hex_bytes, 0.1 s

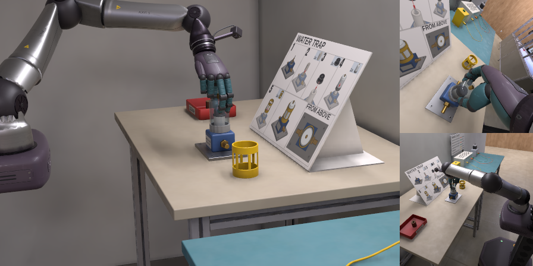R 36 374 1629, 0 100 0, 33 0 -94, 41, tips 15 19 124, 25 74 125, 6 75 125, -10 43 56, -22 42 51. Base. Camera 494, -1 26 96, 100 3 0

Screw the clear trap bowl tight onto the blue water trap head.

8057FC8027FF7FD90EBA5800800800800800800800800800800800800800800800800800800
